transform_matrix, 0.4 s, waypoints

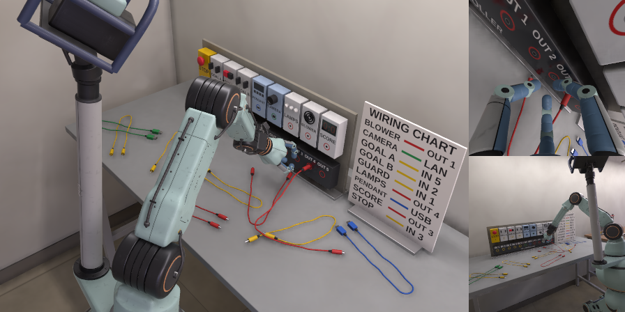R 594 289 86, 73 5 -68, 34 -89 29, 23, tips 0 -20 147, 17 10 147, -17 10 147. Base. Camera -272 -687 1044, 45 67 -59, 83 -56 -1
matrix: 0.594 0.335 0.731 0.594 0.443 -0.895 0.051 0.289 0.671 0.294 -0.680 0.086; gripper: 0.023; thumb: 0.000 -0.020 0.147; index: 0.017 0.010 0.147; middle: -0.017 0.010 0.147
base: 0.000 0.000 0.000

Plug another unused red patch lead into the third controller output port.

matrix: 0.704 0.094 0.704 0.573 0.021 -0.993 0.112 0.290 0.710 -0.064 -0.701 0.085; gripper: 0.024; thumb: 0.000 -0.019 0.147
